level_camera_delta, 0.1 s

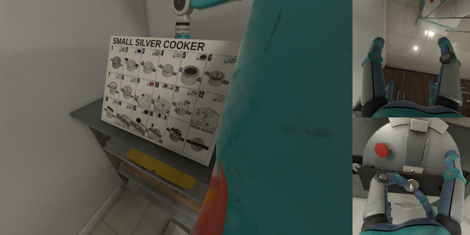R 24 153 573, 0 100 0, -46 0 89, 23, tips 0 -19 111, 83 0 118, 0 17 111, -83 0 119. L -344 143 -231, 0 100 0, 87 0 50, 126, tips 0 73 123, 73 0 123, 0 -73 123, -73 0 123. Base. Head -60 38. Camera 292, 0 62 79, 100 0 0

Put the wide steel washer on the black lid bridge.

R500502500500500500485t500503498i500500500m500496498r500500500 L500500500 B500500500 E501500
